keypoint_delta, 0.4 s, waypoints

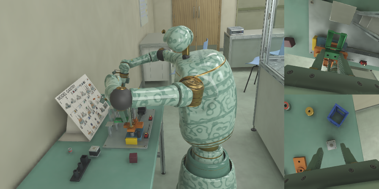R -205 650 1711, -21 98 4, 18 0 98, 50. L -134 583 1129, 21 98 -3, 15 0 99, 37. Base. Camera 704, -3 37 93, 100 8 0

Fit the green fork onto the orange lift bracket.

R500500500 L500507502498501490499501508 B500500500
